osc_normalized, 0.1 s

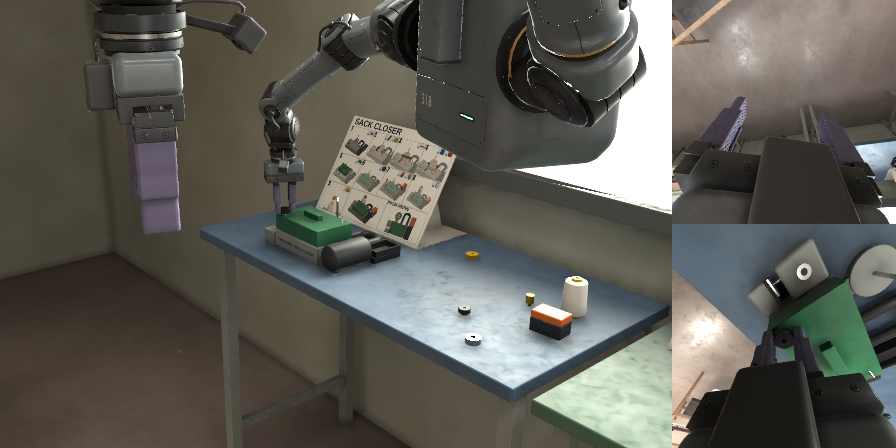R 129 -820 928, -1 0 -100, -100 7 1, 26. L 540 374 1353, 0 0 -100, 0 -100 0, 94. Base. Camera 587 1011 1550, -29 -90 -33, -95 31 1

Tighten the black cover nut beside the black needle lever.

[-0.006, 0.003, -0.001, -0.001, 0.001, -0.064, 1.00, 0.000, 0.000, 0.000, 0.000, 0.000, 0.000, -1.00, 0.000, 0.000, 0.000]
